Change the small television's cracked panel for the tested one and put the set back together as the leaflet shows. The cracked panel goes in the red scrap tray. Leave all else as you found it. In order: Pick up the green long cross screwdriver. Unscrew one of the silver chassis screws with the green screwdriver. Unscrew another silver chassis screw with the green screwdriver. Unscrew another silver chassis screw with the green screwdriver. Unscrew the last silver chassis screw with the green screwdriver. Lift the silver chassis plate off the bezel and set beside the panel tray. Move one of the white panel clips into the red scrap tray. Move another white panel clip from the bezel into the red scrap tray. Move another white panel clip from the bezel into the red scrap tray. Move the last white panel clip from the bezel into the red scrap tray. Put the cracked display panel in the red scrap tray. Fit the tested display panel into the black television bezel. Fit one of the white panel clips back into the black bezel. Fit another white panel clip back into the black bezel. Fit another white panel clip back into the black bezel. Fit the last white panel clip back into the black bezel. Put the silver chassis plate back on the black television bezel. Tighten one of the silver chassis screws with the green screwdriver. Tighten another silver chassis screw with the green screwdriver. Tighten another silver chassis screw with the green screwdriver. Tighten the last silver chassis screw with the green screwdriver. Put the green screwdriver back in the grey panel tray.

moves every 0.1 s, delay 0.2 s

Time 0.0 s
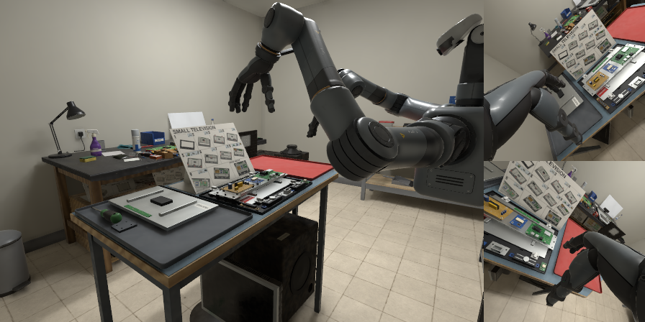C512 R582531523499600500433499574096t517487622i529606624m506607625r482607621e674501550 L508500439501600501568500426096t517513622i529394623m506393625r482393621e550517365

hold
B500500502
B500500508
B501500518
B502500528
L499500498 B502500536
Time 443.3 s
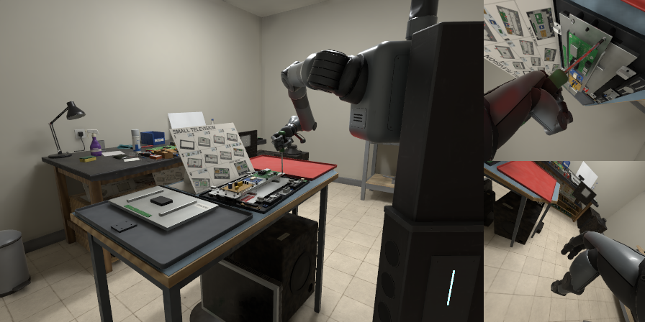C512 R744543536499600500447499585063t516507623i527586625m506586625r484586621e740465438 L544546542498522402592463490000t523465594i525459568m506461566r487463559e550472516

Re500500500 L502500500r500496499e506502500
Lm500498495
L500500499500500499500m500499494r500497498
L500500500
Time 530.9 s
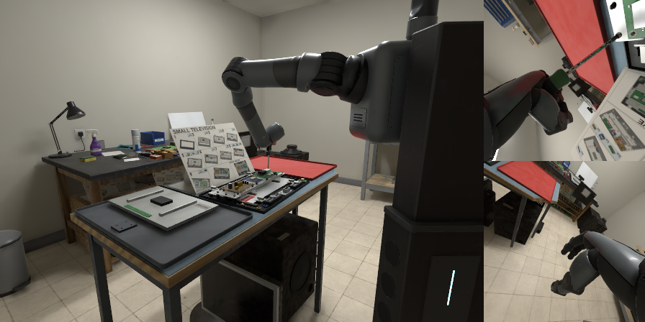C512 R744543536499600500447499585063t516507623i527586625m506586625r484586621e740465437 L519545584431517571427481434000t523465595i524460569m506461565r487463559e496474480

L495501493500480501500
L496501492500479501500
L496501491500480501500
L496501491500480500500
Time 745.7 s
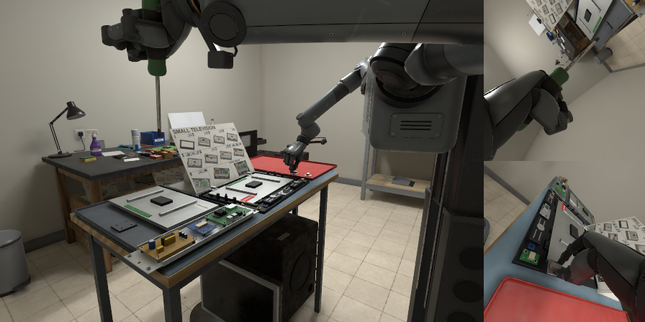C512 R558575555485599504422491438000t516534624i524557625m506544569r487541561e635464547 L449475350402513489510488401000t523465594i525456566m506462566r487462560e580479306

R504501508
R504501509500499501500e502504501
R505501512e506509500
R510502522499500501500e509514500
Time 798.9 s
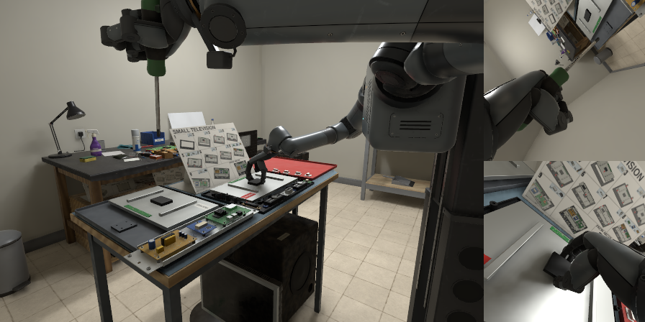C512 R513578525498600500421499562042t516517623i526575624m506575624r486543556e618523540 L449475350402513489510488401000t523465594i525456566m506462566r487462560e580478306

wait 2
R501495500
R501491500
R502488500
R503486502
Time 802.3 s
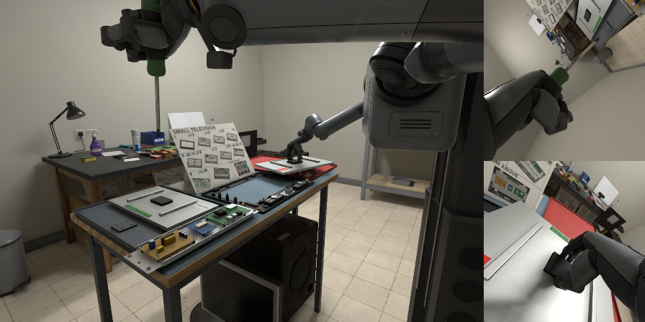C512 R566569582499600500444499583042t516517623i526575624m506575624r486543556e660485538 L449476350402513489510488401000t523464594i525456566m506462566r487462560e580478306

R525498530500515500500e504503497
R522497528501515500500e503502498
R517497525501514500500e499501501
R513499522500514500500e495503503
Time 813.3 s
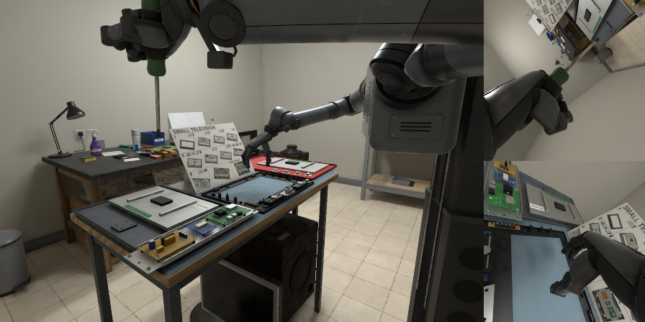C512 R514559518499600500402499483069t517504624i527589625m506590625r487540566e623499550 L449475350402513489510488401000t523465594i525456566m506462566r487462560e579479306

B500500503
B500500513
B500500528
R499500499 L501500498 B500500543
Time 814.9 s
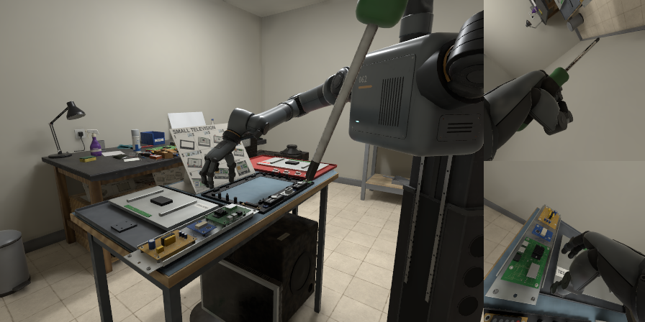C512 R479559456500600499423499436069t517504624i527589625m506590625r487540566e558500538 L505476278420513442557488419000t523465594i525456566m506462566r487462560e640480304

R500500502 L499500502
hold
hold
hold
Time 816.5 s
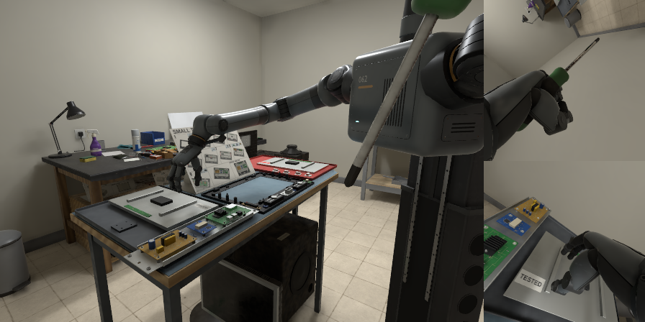C512 R449564463501600498432499427061t517508624i527586625m506586625r487540566e541504527 L509475275422513439559488420000t523465594i525456566m506462566r487462560e644479305

R471508511500497501500
R474508512
R475508513500498501500
R480510511
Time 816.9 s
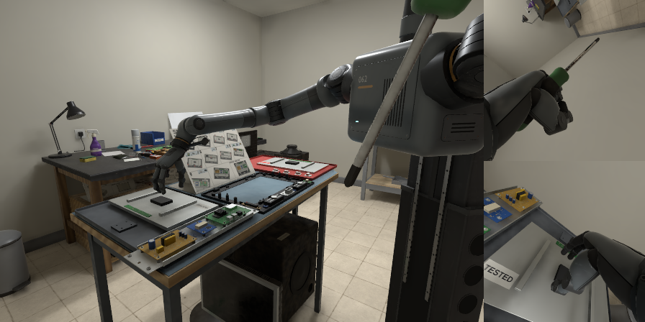C512 R435567469500600498435499424061t517508624i527586625m506586625r487540566e532507517 L509476275422513439559488420000t523465594i525456566m506462566r487462560e644479305

R485511507
R492512504
R497513502
R499512502500499500500
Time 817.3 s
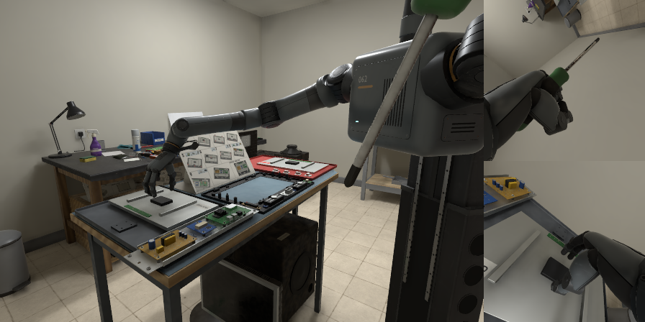C512 R425571473500600498437498422061t517508624i527586625m506586625r487540566e525508508 L509476275422513439559488420000t523465594i525456566m506462566r487462560e644479305

R500510501500499500500
R500508499
R500506499
R500504500
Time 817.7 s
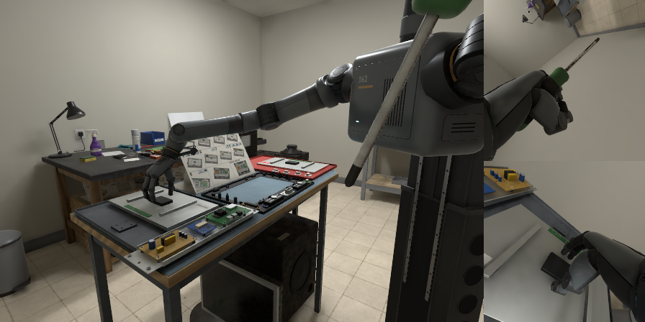C512 R425576474500600498438498422061t517508624i527586625m506586625r487540566e524510504 L509475275422513439559488420000t523465594i525456566m506462566r487462560e644479305

R500503500
hold
hold
hold
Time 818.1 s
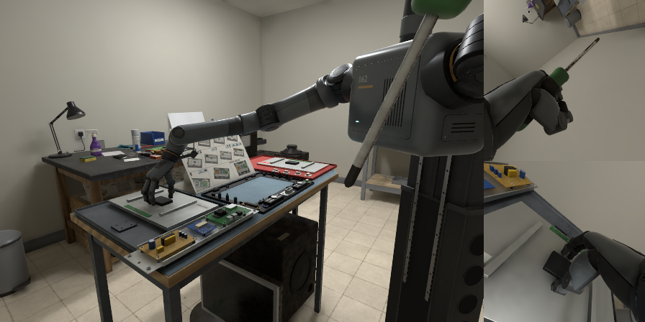C512 R425579474500600498437498422061t517508624i527586625m506586625r487540566e524511503 L509476275422513439559488420000t523465594i525456566m506462566r487462560e644479305

hold
hold
R499500500
hold
R500500500
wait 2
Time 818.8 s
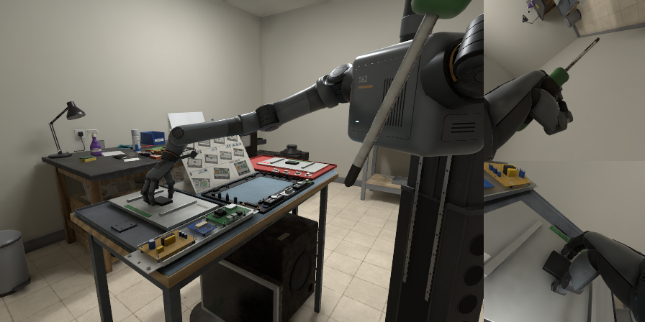C512 R424579474500600498437498422061t517508624i527586625m506586625r487540566e523511502 L509475275422513439559488420000t523465594i525456566m506462566r487462560e644479305

R500500500
R500500500501500500500
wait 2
Rt500502500i500498500m500497500
Rt500504500i500496500m500495500
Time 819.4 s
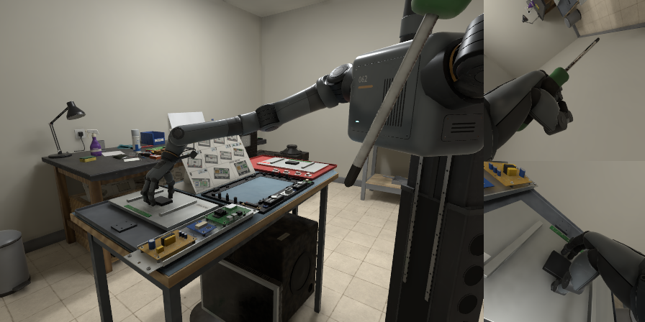C512 R424579474500600499437499422061t517508624i527586625m506586625r487540566e523511502 L509476275422513439559488420000t523464594i525456566m506462566r487462560e644479305

Ri500496500m500495500
Rt500504500i500495500m500495500
Rt500504500i500495500m500495500
Rt500504500i500495500m500495500
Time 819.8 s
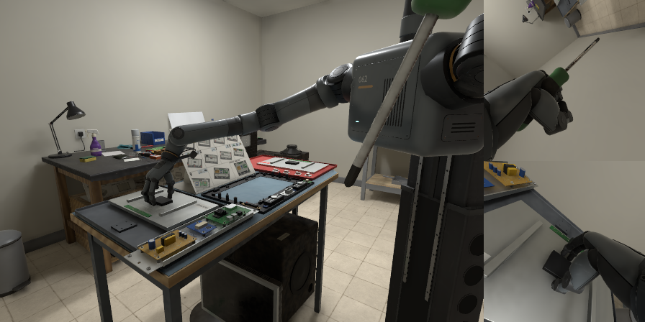C512 R424579474500600499437499422054t517511624i527582625m506581625r487540566e523511502 L509476275422513439559488420000t523464594i525456566m506462566r487462560e644479305

Rt500504500i500495500m500494500
Rt500504500i500499500m500500499
Rt500504500
Rt501512498i499493499m500493498r500500499
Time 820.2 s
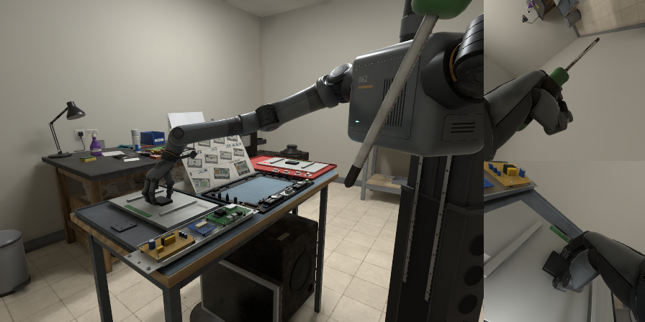C512 R424579473500600499437499422046t517515624i526577625m506577625r487540566e523511502 L509476275422513439559488420000t523464594i525456566m506462566r487462560e644479305

Rt502526494i499485497m500485496r500500497
Rt503536489i498479495m500479494
R500500500r500500497
Rt504536489i498479496m500479494r500500497
Ri498479495
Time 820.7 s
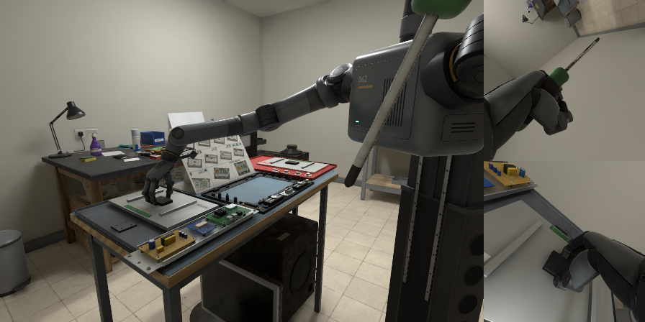C512 R424579473500600499437499422042t517518623i526576625m506576624r487541564e523511502 L509476275422513439559488420000t523464594i525456566m506462566r487462560e644479305

Rt504536488r500500497
hold
Rr500501497
hold
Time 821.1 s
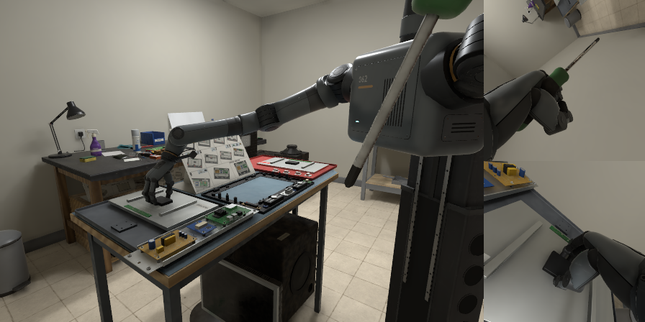C512 R424579473500600499437499422042t517518624i526576625m506576625r487541560e523511502 L509476275422513439559488420000t523465594i525456566m506462566r487462560e644479305

hold
R500498500r500501498
R499497500
R499495500
R500493500
R501492499
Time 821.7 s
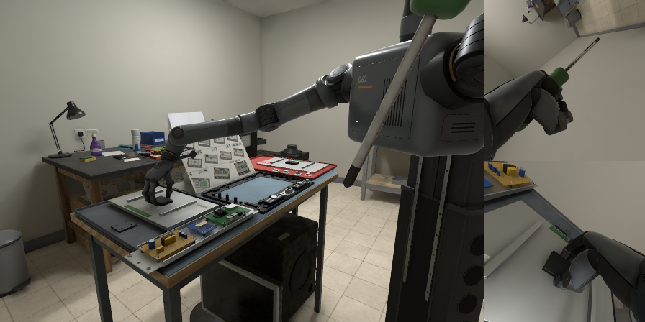C512 R424579474500600499437499422042t517518623i526576625m506576625r487542557e523511502 L509476275422513439559488420000t523465594i525456566m506462566r487462560e644479305

R501492499
R500492500
R500491500
R500493499
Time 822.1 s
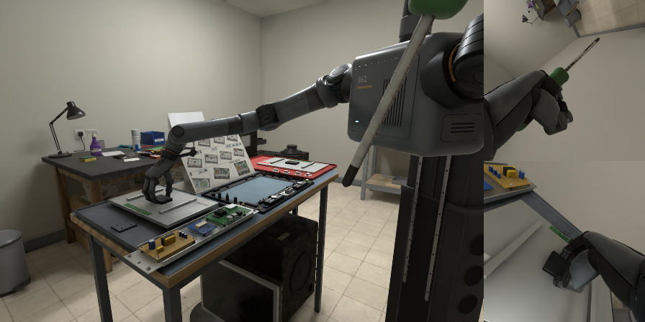C512 R424577473500600499437499422042t517518624i526576625m506576625r486542556e523510503 L509476275422513439559488420000t523465594i525456566m506462566r487462560e644479305

R500495500
hold
hold
hold
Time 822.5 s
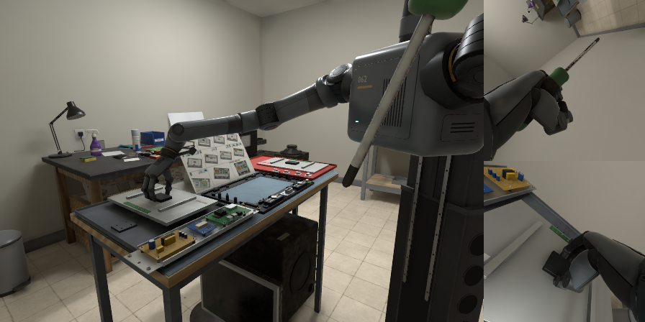C512 R424575473500600499437499422042t516518624i526576625m506576625r486542556e523510504 L509476275422513439559488420000t523465594i525456566m506462566r487462560e644479305

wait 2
R502497499
hold
R501497500
hold
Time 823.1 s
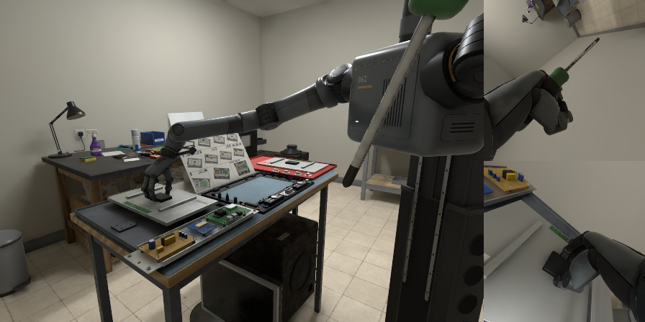C512 R424575473500600499437499422042t517518624i526576625m506576625r486542556e524510504 L509476275422513439559488420000t523465594i525456566m506462566r487462560e644479305

hold
R501493499
R502489498
R503485497
R505483496
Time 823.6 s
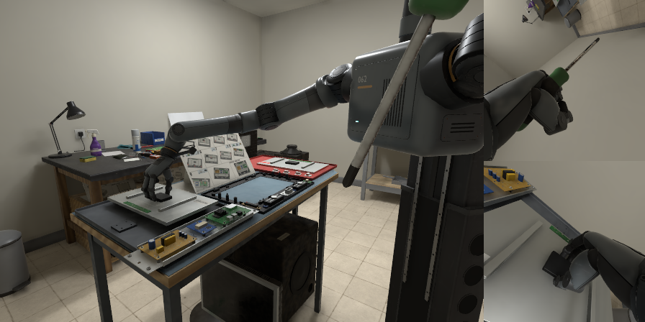C512 R424575473500600499437499422042t517518624i526576625m506576625r486542556e524509504 L509476275422513439559488420000t523465594i525456566m506462566r487462560e644479305

R507482493e504492512
R510483490
R514486487
R519489485500501499500
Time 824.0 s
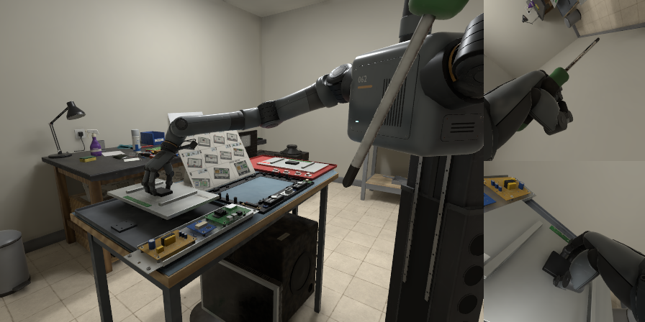C512 R426569471500600499437499422042t517518624i526576625m506576625r486542556e525507508 L509476275422513439559488420000t523465594i525456566m506462566r487462560e644479305

R522491484500503499500
R524492483500504500500
R526493481499505500500
R528495480499506500500
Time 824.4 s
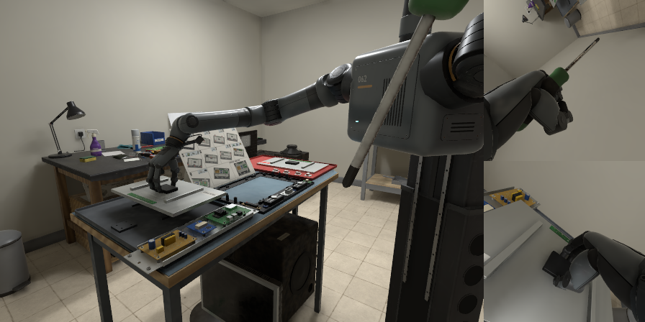C512 R433565465501600499436500423042t516518624i526576625m506576625r486542556e530506515 L509476275422513439559488420000t523465594i525456566m506462566r487462560e644479305

R527498480500506500500
R526499480500506500500
R525499483500507500500
R524499489500509500500
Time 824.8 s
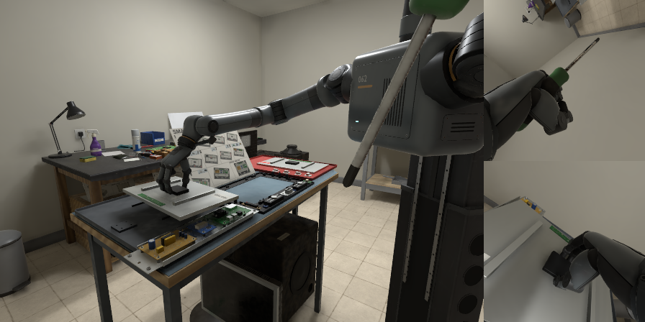C512 R445564456500600499429499429042t516518624i526576625m506576625r486542556e536506522 L509476275422513439559488420000t523465594i525456566m506462566r487462560e644479305

R522499493500511499500
R520498495500512499500
R519498497500513500500
R519498499500513500500
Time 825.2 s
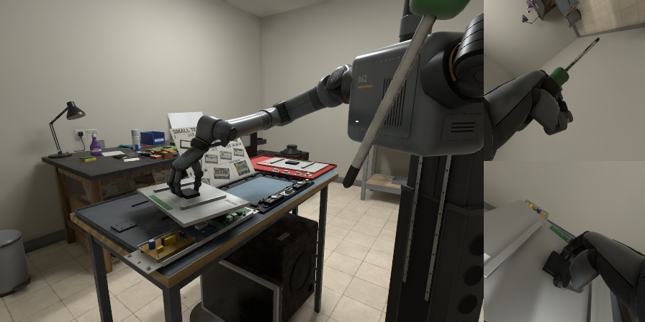C512 R455564451500600499420500439042t516518624i526576625m506576625r486542556e541508525 L509476275422513439559488420000t523465594i525456566m506462566r487462560e644479305

R519498499500513500500e510503506
R518497499500512500500e508503504
R516497499500512500500e508505502
R514498500500513500500e507506501
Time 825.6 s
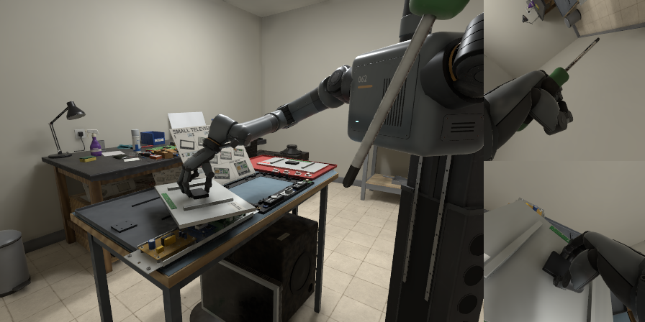C512 R463564450500600499410500456042t516518624i526576625m506576625r486542556e546510527 L509476275422513439559488420000t523465594i525456566m506462566r487462560e644479305

R512498503500513500500e506506501
R511498505500513500500e506505502
R510498507500513500500
R509499508500512500500
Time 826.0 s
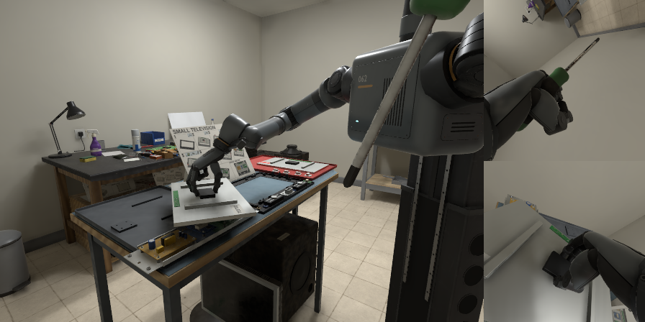C512 R469564450499600499403499475042t517518624i526576625m506576625r486542556e549513528 L509476275422513439559488420000t523465594i525456566m506462566r487462560e644479305

R509500509500512500500
R509499509500513500500
R508498509500512499500
R507498508500510500500
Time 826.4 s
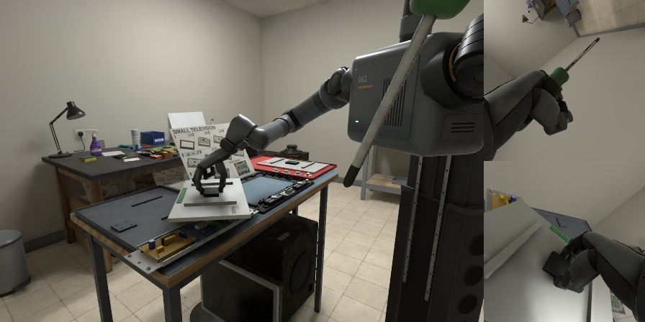C512 R473564454499600499400499494042t516518624i526576625m506576625r486542556e552515529 L509476275422513439559488420000t523465594i525456566m506462566r487462560e644479305

R506498507500508500500
R504498505501506500500
R503498502
R502498500500501500500
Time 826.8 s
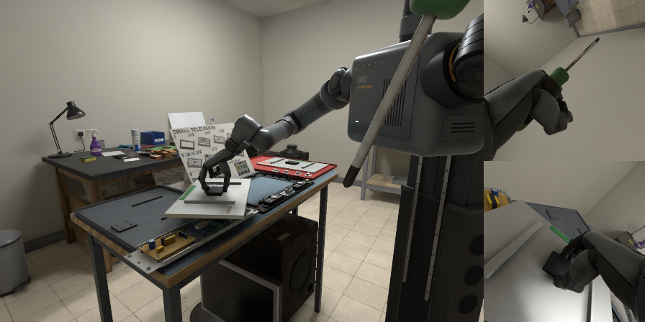C512 R476564457499600499401499510042t517517624i526576625m506576625r486542556e555517529 L509476275422513439559488420000t523465594i525456566m506462566r487462560e644479305

hold
hold
hold
hold
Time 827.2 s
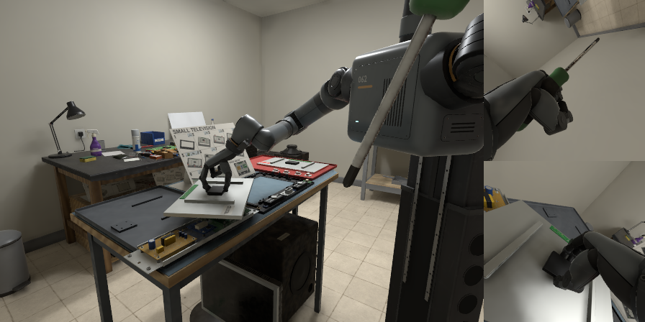C512 R476564458499600499401499513042t517517624i526576625m506576625r486542556e555517529 L509476275422513439559488420000t523465594i525456566m506462566r487462560e644479305

hold
hold
hold
B500500497
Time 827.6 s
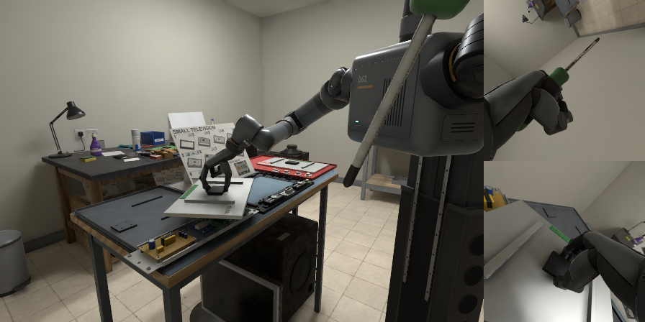C512 R476564458499600499401499513042t516517624i526576625m506576625r486542556e555517529 L509476275422513439559488420000t523465594i525456566m506462566r487462560e644479305

B500500488
B500500473
R500498502 L500499501 B500500458
R500498503 L499499503 B500500446
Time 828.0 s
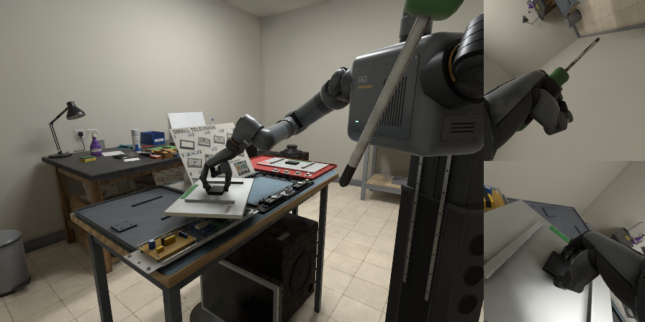C512 R477564459499600499401499514042t516517624i526576625m506576625r486542556e556517530 L508476276421513440558488420000t523465594i525456566m506462566r487462560e643479305

L499499503 B500500437
R501498501 B500500431
B500500427
B500500427
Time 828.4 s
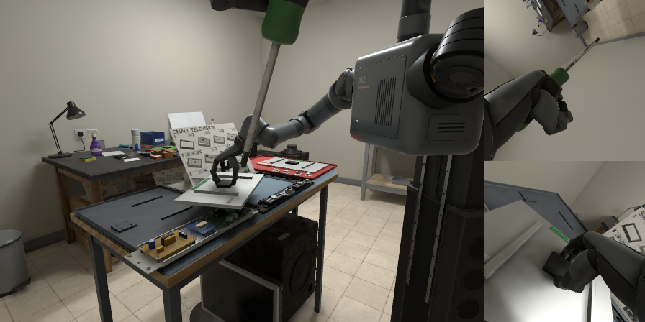C512 R484564480499600499404499529042t516517624i526576625m506576625r486542556e573517537 L487476295413513453546488412000t523465594i525456566m506462566r487462560e624479301

L501499500 B500500429
B500500436
B500500444
B500500455
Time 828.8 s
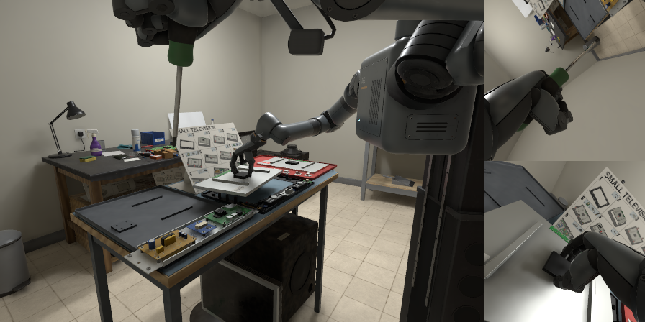C512 R500564507499600499413499549042t516518624i526575625m506575625r486542556e600517543 L462476325405513473525488404000t523465594i525456566m506462566r487462560e598479302

L502500497 B500500468
R500497498 B500500483
L502500496
L501500497
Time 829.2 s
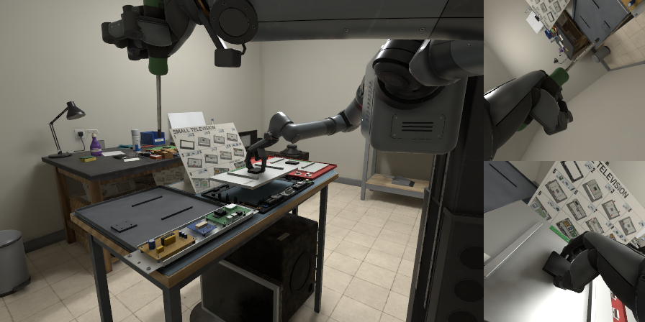C512 R514565522499600499421499561042t516518624i526575625m506575625r486542556e618517544 L450475348402513487511487401000t523465594i525456566m506462566r487462560e581479305

hold
R500498499
hold
Rt505537488m500481494r500501500
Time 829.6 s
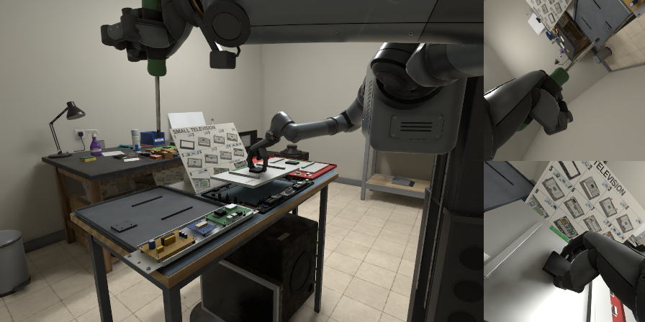C512 R515564523499600500421499562042t516518624i526575625m506575625r486542556e619517544 L450476348402513488511488401000t523465594i525456566m506462566r487462560e581479305

hold
hold
R500500500
R500503502
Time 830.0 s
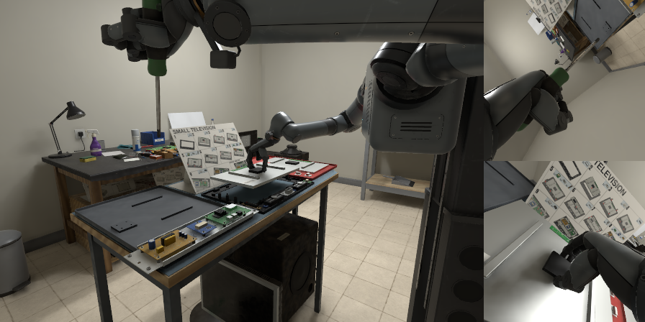C512 R514564523499600500421499562042t517518624i526576625m506575625r486543556e618517544 L450476349402513488511488401000t523465594i525456566m506462566r487462560e581479305

R500506504501500500500
R499508504
R499508503501500500500
R499508502
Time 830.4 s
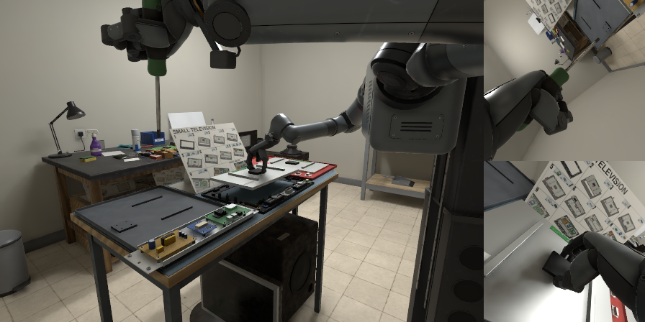C512 R514567524499600500421499562042t517518624i526576625m506575625r486543556e618518543 L450476349402513488511488401000t523465594i525456566m506462566r487462560e581479305

R500508500
R501508499
R501508500
R501508499
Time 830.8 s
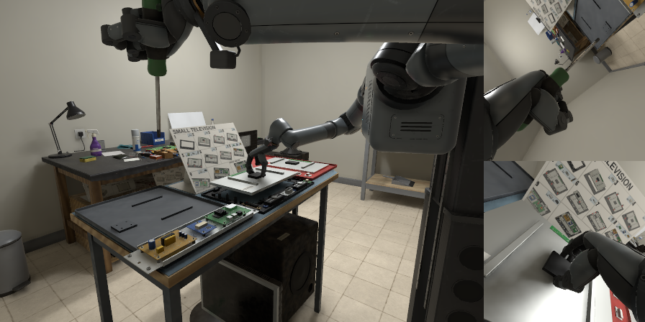C512 R514571525499600501421499561042t517518624i526576625m506575625r486543556e618520542 L450476349402513488511488401000t523465594i525456566m506462566r487462560e581479305

R501507499
R500506500
R500503500
R501502499
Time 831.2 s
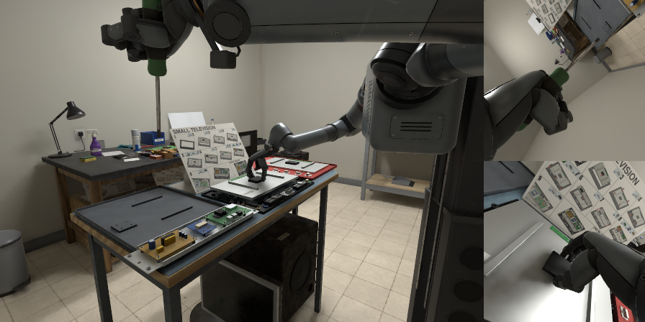C512 R514576524499600501421499561042t517517624i526576625m506575625r486543556e619521541 L450476349402513488511488401000t523465594i525456566m506462566r487462560e581479305

R501501500
R500500500
hold
hold
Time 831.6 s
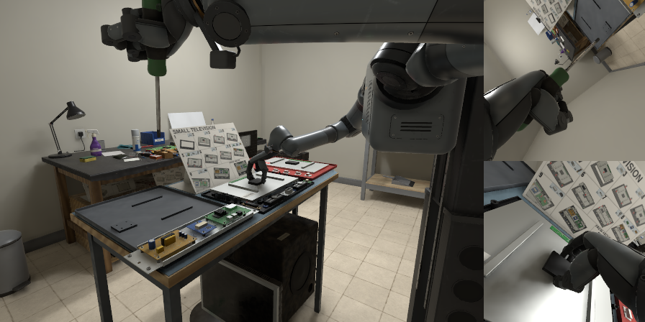C512 R514578525499600501421499562042t517517624i526576625m506575625r486543556e619522541 L450476349402513488511488401000t523465594i525456566m506462566r487462560e581479305

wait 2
R500498500
R500499501
R500499501501499499500
hold
R500498500
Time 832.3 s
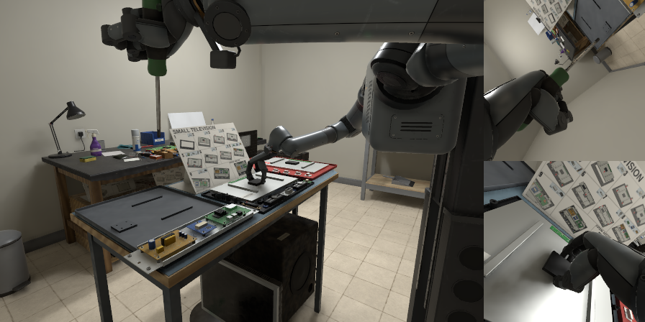C512 R513578525499600501421498562042t517517624i526576625m506575625r486543556e618522541 L450476349402513488511488401000t523464594i525456566m506462566r487462560e581479305

R500499500
R500500500
R501500500
R501500500
